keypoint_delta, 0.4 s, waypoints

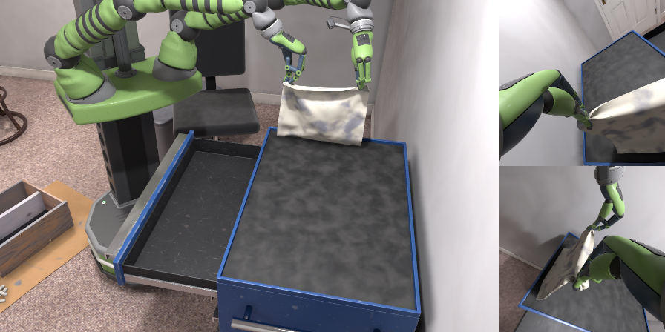R 119 635 1276, -1 100 0, 98 1 -22, 0, tips 17 31 146, 15 47 144, 6 36 69. L 326 636 1230, 13 99 -9, -1 9 100, 2, tips 15 -21 147, 16 -37 141, 6 -38 70. Camera 1835, 0 60 80, 100 0 0

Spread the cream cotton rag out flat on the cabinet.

R488569431494500500494501500t501538493i506468481m501501498 L481571436508499486508498495t502464497i505526483m501500498
